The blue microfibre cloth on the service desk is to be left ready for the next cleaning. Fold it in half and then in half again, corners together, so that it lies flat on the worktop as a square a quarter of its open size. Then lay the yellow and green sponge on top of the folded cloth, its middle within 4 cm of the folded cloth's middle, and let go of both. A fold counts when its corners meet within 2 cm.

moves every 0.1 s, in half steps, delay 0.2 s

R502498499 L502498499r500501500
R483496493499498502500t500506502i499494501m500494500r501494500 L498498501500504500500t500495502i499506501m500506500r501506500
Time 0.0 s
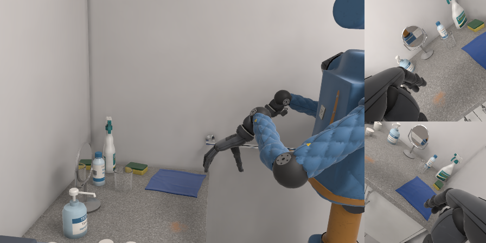C517 R586630622500600500401500510096t517487622i529606624m506607625r482607621e683598640 L544629543500600500599500490096t517513622i529394623m506393625r482393621e576595462

R452494487501494504500t500511502i499489501m500488500r501488500 L492496508501510502500t500489502i499511501m500512500r501512500
R424494482501492504500t500512501i499489501m500488500r501488500 L483494516503516505500i499511501m500512500r501512500
R406494479500492506500t500512500i499488500m500488500r501489500 L478494521503520505500t500489500i499512500m500512500r501512500
R399492477500490508500t500510500i499488500m500488500r501488500 L475494522505522505500t500490500i499512500m500512500r501512500
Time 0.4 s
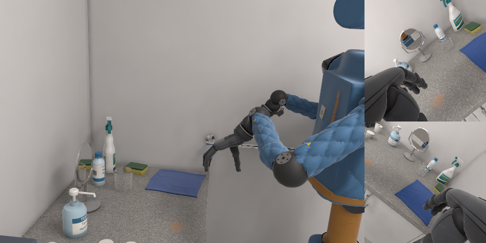C517 R578630620498600500400498507087t517495624i528597625m506599625r483598621e678599641 L542629544499600500599501485087t517505624i528403625m506401625r483402621e576595463

R399492477498490508500t500507500i500495500m500493500r501494500 L477494523504524507500t500490500i499510500m500511500r501510500
R399490475498490508500t500509500i500496500r501493500 L477494523504524507500t500495500i500504500m500505500r500505500
R397490474500490508500t500502500i500498500m500498500r500498500 L477494525504524507500t500496500i500502500m500503500r500502500
R397492474500488508500t500503500r500497500 L475494524504524507500t500497500r500501500
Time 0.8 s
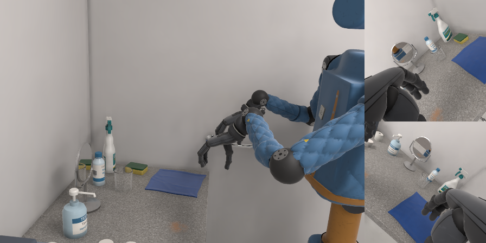C517 R556629616494600499400494500064t517506624i527586625m506587625r484587621e656604643 L536628550495600503594506468062t517494624i527416625m506415625r484415621e574592463

R397494474500488508500t500513499i499492499m500494499 L475494524505524505500i500502500
R397492476500490508500t500502500i500499500m500499500 L475492524505524505500t500489499i499507499m500504499
R397492476498490508500t500511499i499493500m500496500 L475492524504524507500t500498500i500502500m500501500
R397492474497490510500t500494500i500503500m500501500 L475494524504522507500t500501500i500498500m500499500
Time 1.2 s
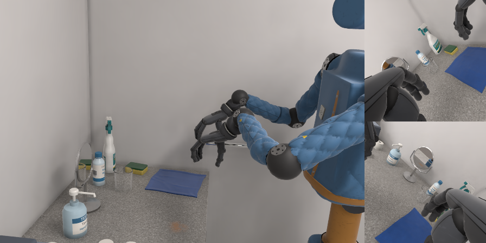C517 R532628611490599499401490492050t517515624i527581624m506583624r484584621e634606638 L530627556491599507587511451057t517490624i527417625m506417625r484416621e572590463

R399494475499490510500 L475494524505522505500e487480509
R399494475500490508500m500501500 L477494525505524505500m500499500
R397492474500490508500 L477492523504524507500
R405492476500490508500 L480494520503520505500
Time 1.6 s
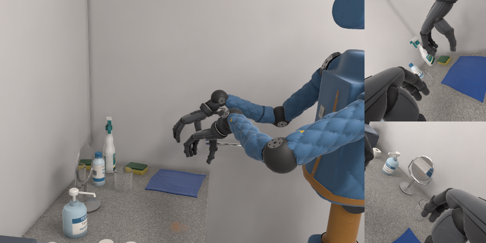C517 R509627606485599497402484484054t517512624i527582624m506583624r484584621e615603630 L524627562488599511576516437055t517489624i527417625m506417624r484417621e570586465

R421494479500492508500 L483494516503516505500
R450496484498494506500 L491496510503510503500
R482496491
L502496499
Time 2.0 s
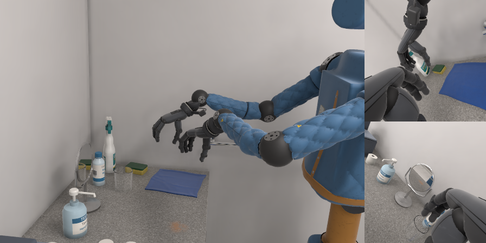C517 R489626602481598496405480478056t517511623i527583624m506583624r484584621e598596621 L519626567487598515566520427056t517489624i527417625m506417624r484417621e568583468

hold
hold
hold
hold
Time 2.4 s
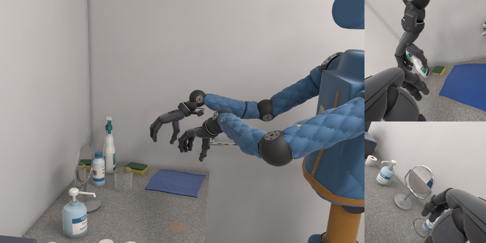C517 R488626602480598495405479477056t517511623i527583624m506583624r484584621e596594620 L519626568487598516565521427056t517489624i527417625m506417624r484417621e568582468

R503496497 L503496497
L505494495
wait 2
L502498499
R503500497 L502502499
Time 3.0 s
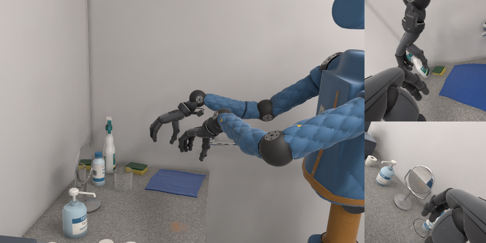C517 R488626601480598495405479477056t517511623i527583624m506583624r484584621e596594620 L519626567487598516565521427056t517489624i527417625m506417624r484417621e568582468

R503508497e496512493 L502510499e507522506
R505522497e496526493 L502522499e511546507
R505534497e497538495 L503534497e512558508
R502540499e495540495 L501540496e512562508
R502550499e497542495 L502550499e514564510
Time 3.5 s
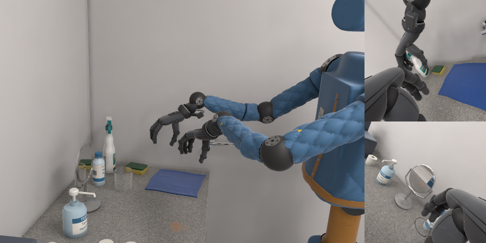C517 R488629601480598495405479477056t517511623i527583624m506583624r484584621e596597619 L519629567487598516565521427056t517489624i527417625m506417624r484417621e569588469

R502546499e497542495 L502546499e510558509
R503538497e495540497 L502538499e507552506
R503534497e494538498 L503536497e505550505
R502538499e496538499 L503538497e505550505
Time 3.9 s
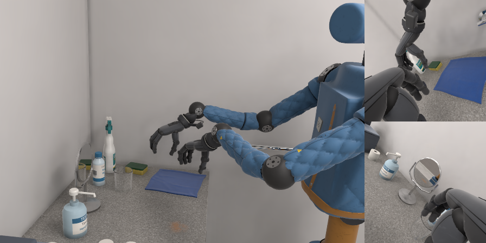C517 R488640602480598495405479477056t517511623i527583624m506583624r484584621e596607618 L519639567487598516565520427056t517489624i527417625m506417624r484417621e572601470

R502540499e495540497 L502538499e505548505
R502536499e495540497 L502536499e503548505
R503534497e494540498 L502536499e503548505
R503536497e496540499 L503538497e503548505
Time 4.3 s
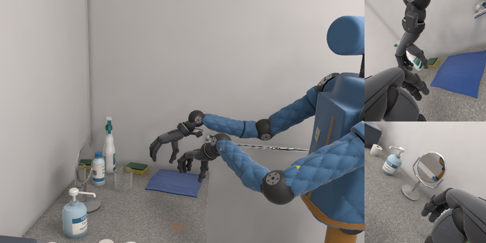C517 R488650601480598495405479477056t517511623i527583624m506583624r484584621e596619618 L519649567487598516565521427056t517489624i527417625m506417624r484417621e573615471

R502536499e496540499 L502536499e503548505
R502536499e494540498 L502538499e504550507
R502536499e494540498 L502538499e504550507
R503536497e496540499 L502536499e504548507
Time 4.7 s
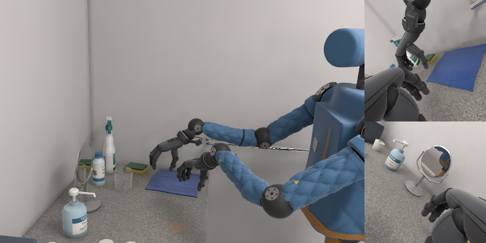C517 R488657601480598495405479477056t517511623i527583624m506583624r484584621e596626619 L519657567487598516565521427056t517489624i527417625m506417624r484417621e574623471

R503536497e496540501 L502534499e504548507
R502532499e494540500 L503532497e504550507
R502522499e493538502 L503524497e502546507
R502508499e494522500 L502512499e502530507
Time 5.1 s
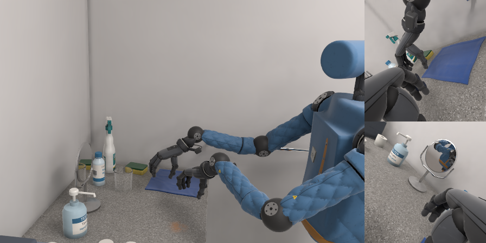C517 R488666601480598495405479477056t517511623i527583624m506583624r484584621e596636619 L519666567487598516565521427056t517489624i527417625m506417624r484417621e575635472

L502500499e504512507
hold
R503498497
hold
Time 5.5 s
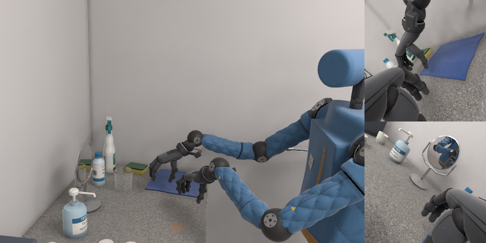C517 R488669602480598495405479477056t517511623i527583624m506583624r484584621e596641620 L519669567487598516565521427056t517489624i527417625m506417624r484417621e576642474

hold
L501498498
hold
Re496504501 L502496499e496504501
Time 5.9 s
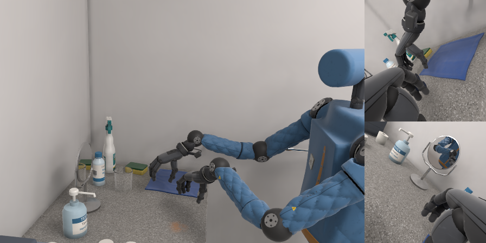C517 R488669601480598495405479477056t517511623i527583624m506583624r484584621e596641619 L519669567487598516565521427056t517489624i527417625m506417624r484417621e576642474

R502496499e493510502 Le494510500
R502496499e493512502 Le493512502
Re493514502 L501494498e491512502
Re491518502 L502494499499502502500e489516501
R502494499e491520504 Le489520501
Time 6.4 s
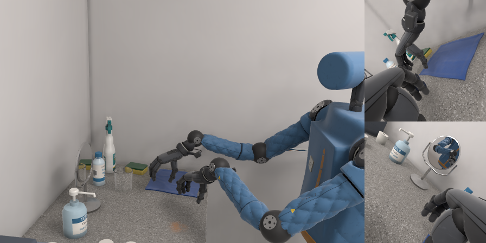C517 R488669601480598495405479477056t517511623i527583624m506583624r484584621e595643620 L519670567487598516565521427056t517489624i527417625m506417624r484417621e575644474

Re488522505 L503496497500500500500e487522503
Re488524505 Le487522503
Re486526505 Le484524504
Re486528505 Le482524505
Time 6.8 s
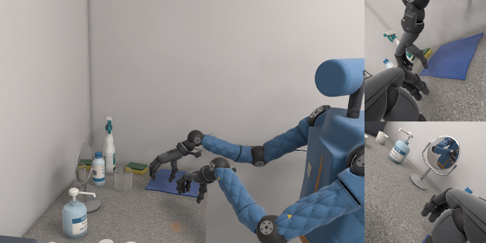C517 R488669601480598495405479477056t517511623i527583624m506583624r484584621e594648621 L519669567486598516565521427056t517489624i527417625m506417624r484417621e573648474

Re484528506 Le482526505
Re484528506 Le481526507
Re482528505 L502496499e481526507
Re482528505 Le481526507
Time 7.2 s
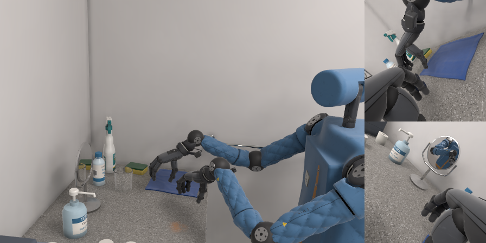C517 R488669601480598495405479477056t517511623i527583624m506583624r484584621e591654623 L519669567486598516565521427056t517489624i527417625m506417624r484417621e570654474

Re482528505 Le481526507
Re481528503 Le479526507
Re481528503 Le479526509
Re480526505 Le479526509
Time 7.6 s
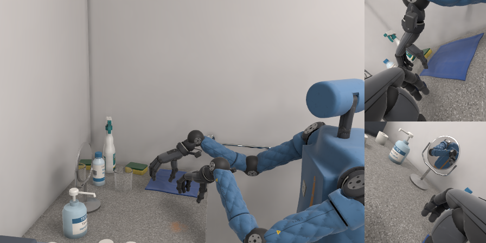C517 R488669601480598495405479477056t517511623i527583624m506583624r484584621e588661625 L519669567486598516565521427056t517489624i527417625m506417624r484417621e566660476

Re478526504 Le479524509
Re479526502 Le478524511
Re479526502 L502498499e480524511
Re478524504 Le480524511
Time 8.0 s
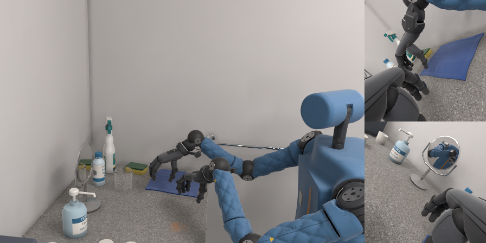C517 R488669601480598495405479477056t517511623i527583624m506583624r484584621e584667626 L519669567486598516565521427056t517489624i527417625m506417624r484417621e561666477

R503498497e476524504 Le478522511
Re477524502 Le478522511
Re481520501 Le483518510
Re484514500 L502498499e488514507
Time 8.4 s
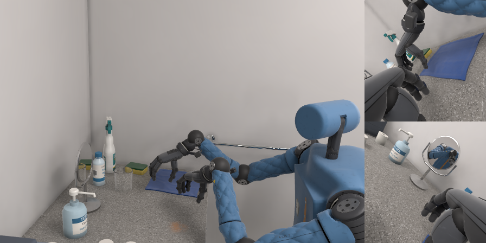C517 R488669601480598495405479477056t517511623i527583624m506583624r484584621e580673627 L519669567486598516565521427056t517489624i527417625m506417624r484417621e557671480

Re487510501 Le490510506
Re490510499 Le491510504
R501500498
Re492506498 L501500498e495506503
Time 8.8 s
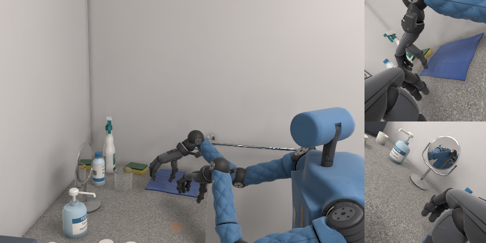C517 R488669601480598495405479477056t517511623i527583624m506583624r484584621e576677628 L519669567486598516565521427056t517489624i527417625m506417624r484417621e553675482

hold
hold
hold
L503498497
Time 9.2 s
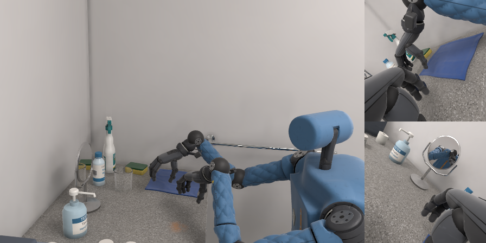C517 R488670601480598495405479477056t517511623i527583624m506583624r484584621e575678628 L519670567486598516565521427056t517489624i527417625m506417624r484417621e552676482

hold
hold
R494500507503494497500t500506500i499494500m500495500r500495500 L503502519496508499500t500494500i499506500m500505500r500506500e492482506
R488504515504488493500t500512500i499489500m500489500r501489500 L507504543493516496500t500489500i499511500m500511500r501511500e486462515
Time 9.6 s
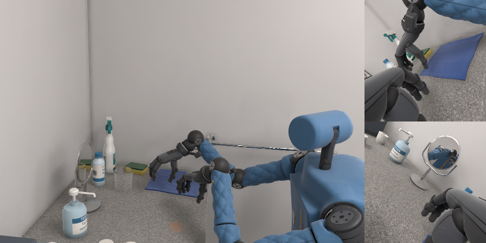C517 R488669601480598495405479477056t517511623i527583624m506583624r484584621e575678628 L519669567486598516565521427056t517489624i527417625m506417624r484417621e552676482

R482506522505486491500t500512500i499488500m500488500r501488500 L508506562491522495500t500488500i499512500m500512500r501512500e485446525
R477508525505482489500t500503500i500499500m500499500r501494500 L508508571491528495500t500497500i500502500m500501500r500505500e487436534
R474508526506480487500t501511498i500495499m500498499r500496500 L509506575491528494500t501489498i500506499m500503499r500504500e492430544
R472510526506478487500t500501500i500498500m500498500 L508508577489528493500t500498500i500502500m500503500e499428556
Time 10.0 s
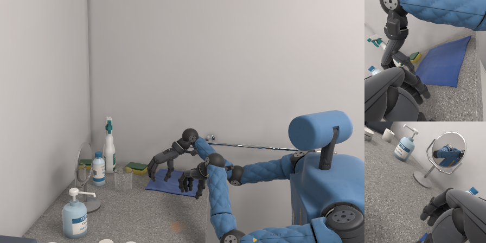C517 R484671606487599496407487466035t517521624i526572624m506573624r485572621e572672628 L520671580492599510552513416035t517479624i526428625m506427625r485428621e549664488

R474514528505478489500t500504499i500496500m500497500 L508508577489530493500t500495499i500505500m500503500e511428567
R476522527505480489500t501512497i499492499m500494499 L509512575491528494500t501487497i499509498m500506499e523432575
R483532516504488493500t500499500i500501500m500500501 L509526560493522496500t500499500i500501500m500501500e529452568
R492540506503494497500t500507499i500496499m500498499 L507544541494516498500t499504501i500497500e527476553
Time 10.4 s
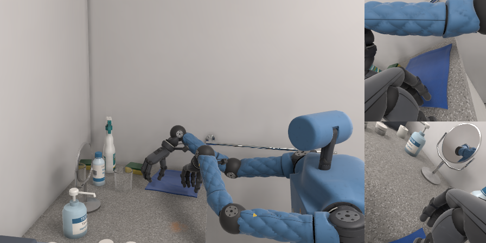C517 R478675612497600498412496453029t517525623i526570624m506571624r485571621e568665627 L521674595499600503536504407028t517475623i526431625m506429624r485430621e550652498

R499538504502496499500t499492502i500504501m500501501 L504546522498510499500e517494528
R502526501i500502501 L503534505e505502505
R503512497 L503518497e501504498
Lt500501500
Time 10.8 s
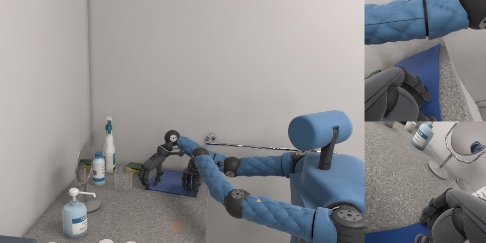C517 R476683614500600500415500448024t517528623i525568624m506570624r485570621e566663625 L522683603501600499526499403028t517475624i526430624m506430624r485430621e555645508

hold
Rt500498500 Li500500501
Lt500501500
R502500499 L503502497m500499501
Rt500498501m500501500
L503504497t500501500
R502502499t500501501i500497500m500498500r500497500 Lt500498500i500504500m500502500r500503500
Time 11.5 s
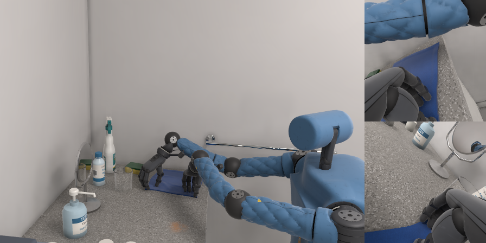C517 R476684614499600500415500448030t517524624i526570625m506570624r485570621e567663625 L522684603500600500526500403029t517476623i526431625m506430625r485430621e555645508

R505502497t500505500i499495500m500496500r501494500 L501504496t500496500i499506500m500505500r500505500
R507502498t500506500i499494500m500496500 L499504496m500505500r500505500
R507502498t500506500i499494500m500495500r501494500 L499504496t500496500i499507499m500505500r500505500
R505502497t501506500i499494500m500496501r501494500 L499504496t500496500i499507499m500505500r500505500
R505502497t501506500i499494500m500496501r501494500 L499504496t500496500m500505500r500505500
R507502498t501506500i499494500m500495500r501494500 L499504496t500496500i500504500m500505500r500506500
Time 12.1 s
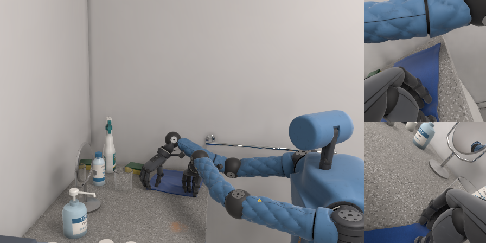C517 R477684614500600500415500448020t516528624i525564625m506565624r486564621e567664625 L522684603500600501526500403020t517473623i525436625m506435625r486435621e555646508

R507502498t500506500i499494500m500494500r501494500 L499504498t500496500i500504500m500505500r500506500
R507502498t500506500i499493500m500494500r501494500 L499504498t500496500i500504500m500505500r501506500
R507504496t500507499i499493499m500495500r501494499 Lt500495500i500504500m500505500r501506500
Rt501508499i499492499m500494500r501494499 L499504496t500495500i500504500m500505500r501506500
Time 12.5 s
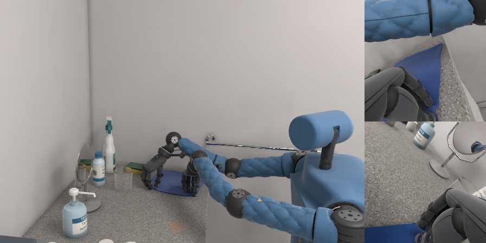C517 R478684614499600500415500448008t516533624i524557625m506559625r487557621e567665626 L521684603500600500526500403010t517469624i524442624m506442624r486442621e555645509

R505504497t501505499m500494499r501494500 Lt500494500i500505500m500505500r501506500
Rt501503499m500494499 Lt500494500i500505500m500505500r500505499
R504506499i500497499r500498500 Lt501493500i499506500m500505500
Rt502515496i499492497m500496498 Lt501492498m500502499
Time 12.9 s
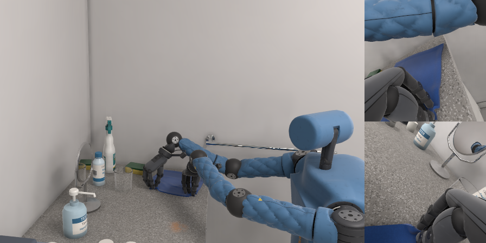C517 R478684614499600500415499448002t516535625i524553626m506554625r487550621e568665626 L521684604500600500526500403002t516465624i524446625m506447625r487449621e556645510

R504506499t503524492i499487495m500494497 Lt502481494i499511496m500506497
Rt504532487i499483492m500492495 Lt504472488i499516493m500510495
Lt504468486i499518492m500511495
hold
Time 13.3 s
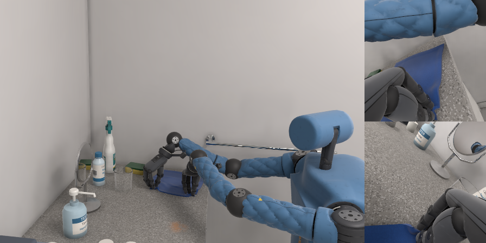C517 R478684614499600500415499448000t516536625i524552625m506553625r487548621e568665626 L521684604500600500526500403000t516464625i524449625m506448625r487452621e556645510

Lt505469487
hold
hold
R503486497 L497482495
R505464491500502500500 L495462488500498500500e495468497
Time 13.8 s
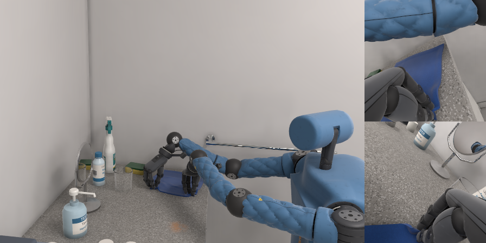C517 R478684614499600500415499448000t516537624i524552625m506554625r487548621e568666626 L521684604500600500526500403000t515463625i524450625m506448625r487452621e556645510

R497448464497504505500 L491448464504496501500e472456457
R491446435495506511500 L484446436505494503500e459452423
R483454419494508513500 L479454418506492502500e461452407
R480462414492508514500 L478464411506492500500e465466406
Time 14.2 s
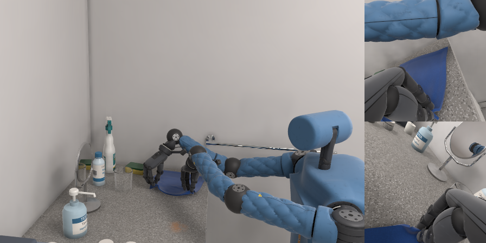C517 R478678611498600499414498449000t515538624i524552625m506554625r487548621e567664625 L519678601500600501527501404000t515463624i524450625m506448626r487452621e553639505

R480468414492506512500 L479470409504494499500e473490408
R480476412494506509500 L477474409504494501500e480504414
R480478407496504507500 L478480407e486506415
R480486405498502506500 L480486405502498501500
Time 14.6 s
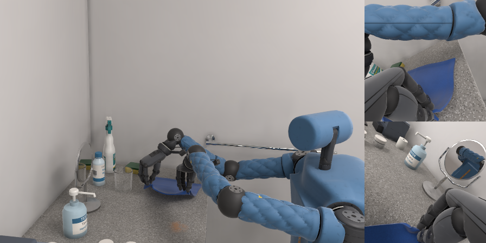C517 R473670593489599494412487455000t515538624i524552625m506554625r487548621e564665618 L514670582498600505533505406000t515463624i524450625m506448626r487452621e545632484

R480492407 L480492405
R481492408 L480494407
R483494408 L481496408
R482494412 L482494412e507506436
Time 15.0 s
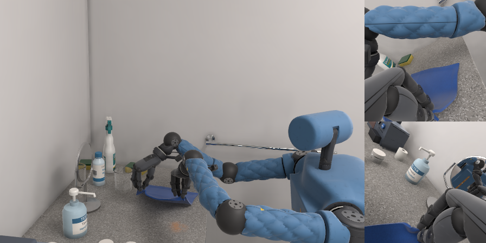C517 R468667573485599493411483457000t515539624i524552625m506554625r487548621e560662606 L508667562497600507535508407000t515463624i524450625m506448626r487452621e543633464

R486496428 L486494428e508502448
R492496446 L489496447
R497498472e496482482 L495498472
hold
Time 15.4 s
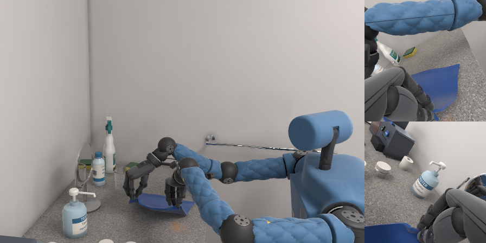C517 R463667552485599493411484457000t515539624i524552625m506554625r487548621e556655592 L504666542497600507535508406000t515463624i524450625m506448626r487452621e545635447

L504498501498500499500
hold
hold
hold
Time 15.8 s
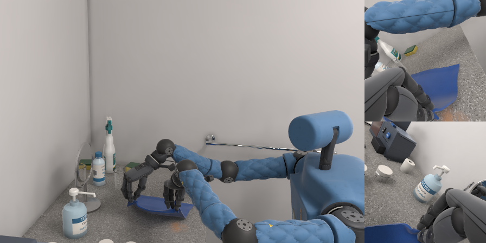C517 R463667550485599493411483457000t515539624i524552625m506554625r487548621e556654592 L503666540498600506535507406000t515463624i524450625m506448626r487452621e545635446

L503496503
R505496503 L503496505
hold
hold
hold
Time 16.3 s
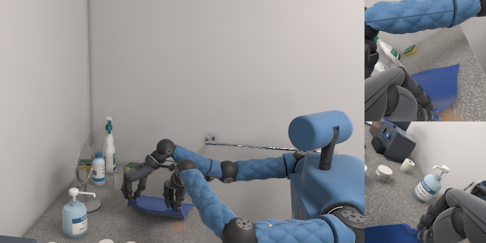C517 R463667550485599493411483457000t515539624i524552625m506554625r487548621e556654592 L503666540498600506535507406000t515463624i524450625m506448626r487452621e545634446

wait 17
R510496523501502498500 L513496520498502499500
R517494546501504498500 L523496544496504499500
R520496563501504496500 L531498560496504499500
R522502566502504494500 L532500565496504499500
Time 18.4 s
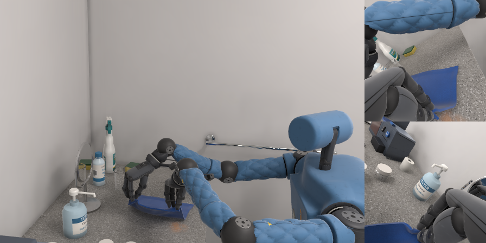C517 R464666555485599493411484458000t515539624i524552625m506554625r487548621e557656596 L506666545498600505533505406000t515463624i524451625m506448626r487452621e544634450

R523510566 L532508565496504499500
R522520564503502497500 L533518561496502499500e495498557
R520530557503502495500 L531530554496500499500e497504549
R517536546 L525538546496500499500e499512543
